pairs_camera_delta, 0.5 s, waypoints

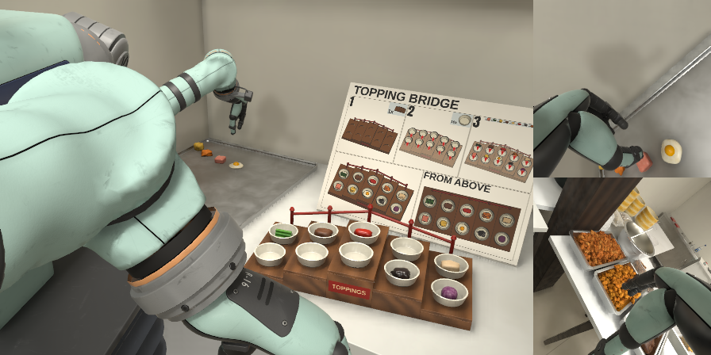R 13 151 318, 0 90 43, 98 9 -17, 81, tips 13 -10 103, 18 89 104, 3 89 105. L -78 -130 1303, -9 89 45, -34 40 -85, 16, tips 12 -19 104, 13 -60 105, 5 -36 62. Base. Camera 557, 0 -90 -43

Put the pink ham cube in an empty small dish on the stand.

R: position x=+0 y=+0 z=+0 rotation rx=+0.0 ry=+0.1 rz=-0.1 | L: position x=-50 y=+26 z=+51 rotation rx=+0.3 ry=-0.1 rz=+0.0 grip=+1 thumb thumb_x=+0 thumb_y=+0 thumb_z=+0 middle middle_x=+0 middle_y=+0 middle_z=+0
